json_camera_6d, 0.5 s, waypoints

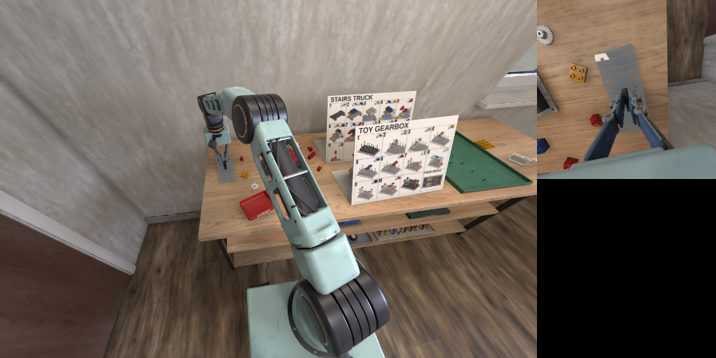R -206 -75 835, 0 67 74, -97 19 -17, 11. Base. Head -8 48. Camera 602, 0 -67 -74
{"arm": {"position": [-0.206, -0.075, 0.835], "rotation": [0.256, 0.714, -0.651, -0.967, 0.189, -0.173], "gripper": 0.011}, "base": [0.000, 0.000, 0.000], "head": [-0.138, 0.836]}

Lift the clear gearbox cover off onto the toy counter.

{"arm": {"position": [-0.206, -0.074, 0.835], "rotation": [0.256, 0.714, -0.651, -0.967, 0.189, -0.173], "gripper": 0.022}, "base": [0.000, 0.000, 0.000], "head": [-0.136, 0.834]}
